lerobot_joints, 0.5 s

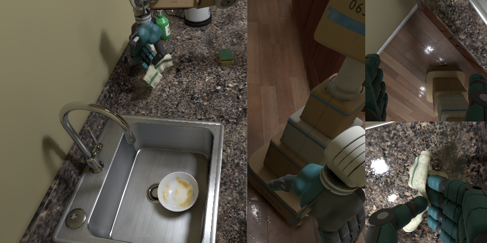R joints 51 44 42 -146 101 -139, 618 -557 1030, 0 1 -100, 53 -85 -1, 0, tips 0 -11 176, 43 14 182, 14 14 182, -14 14 182, -43 14 182. L joints 53 15 64 18 -115 99, 653 241 1037, 0 0 -100, 0 -100 0, 156, tips 0 97 180, 43 -93 183, 14 -93 183, -14 -93 183, -43 -93 183. Torso joints 629. Camera 974 258 1650, -32 -56 -77, -81 58 -8
{"right_j1.pos": 51.3, "right_j2.pos": 44.2, "right_j3.pos": 42.2, "right_j4.pos": -146.3, "right_j5.pos": 101.4, "right_j6.pos": -139.0, "right_grip.pos": 0, "right_thumb_x.pos": 0.0, "right_thumb_y.pos": -11.0, "right_thumb_z.pos": 176.2, "right_index_x.pos": 42.7, "right_index_y.pos": 14.1, "right_index_z.pos": 181.8, "right_middle_x.pos": 14.2, "right_middle_y.pos": 14.1, "right_middle_z.pos": 181.8, "right_ring_x.pos": -14.2, "right_ring_y.pos": 14.1, "right_ring_z.pos": 181.8, "right_little_x.pos": -42.7, "right_little_y.pos": 14.0, "right_little_z.pos": 181.8, "left_j1.pos": 52.8, "left_j2.pos": 15.3, "left_j3.pos": 64.2, "left_j4.pos": 17.7, "left_j5.pos": -114.9, "left_j6.pos": 99.4, "left_grip.pos": 100, "left_thumb_x.pos": 0.0, "left_thumb_y.pos": 96.6, "left_thumb_z.pos": 180.2, "left_index_x.pos": 42.7, "left_index_y.pos": -93.4, "left_index_z.pos": 183.4, "left_middle_x.pos": 14.2, "left_middle_y.pos": -93.4, "left_middle_z.pos": 183.4, "left_ring_x.pos": -14.2, "left_ring_y.pos": -93.4, "left_ring_z.pos": 183.4, "left_little_x.pos": -42.7, "left_little_y.pos": -93.4, "left_little_z.pos": 183.4, "t1.pos": 629.1}

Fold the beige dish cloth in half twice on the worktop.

{"right_j1.pos": 45.2, "right_j2.pos": 44.1, "right_j3.pos": 46.6, "right_j4.pos": -144.4, "right_j5.pos": 99.3, "right_j6.pos": -143.2, "right_grip.pos": 0, "right_thumb_x.pos": 0.0, "right_thumb_y.pos": -1.2, "right_thumb_z.pos": 171.3, "right_index_x.pos": 42.7, "right_index_y.pos": 9.5, "right_index_z.pos": 180.3, "right_middle_x.pos": 14.2, "right_middle_y.pos": 9.5, "right_middle_z.pos": 180.3, "right_ring_x.pos": -14.2, "right_ring_y.pos": 9.5, "right_ring_z.pos": 180.3, "right_little_x.pos": -42.7, "right_little_y.pos": 9.5, "right_little_z.pos": 180.3, "left_j1.pos": 52.8, "left_j2.pos": 15.3, "left_j3.pos": 64.1, "left_j4.pos": 17.7, "left_j5.pos": -114.9, "left_j6.pos": 99.4, "left_grip.pos": 100, "left_thumb_x.pos": 0.0, "left_thumb_y.pos": 96.6, "left_thumb_z.pos": 180.2, "left_index_x.pos": 42.7, "left_index_y.pos": -93.4, "left_index_z.pos": 183.4, "left_middle_x.pos": 14.2, "left_middle_y.pos": -93.4, "left_middle_z.pos": 183.4, "left_ring_x.pos": -14.2, "left_ring_y.pos": -93.4, "left_ring_z.pos": 183.4, "left_little_x.pos": -42.7, "left_little_y.pos": -93.4, "left_little_z.pos": 183.4, "t1.pos": 629.1}
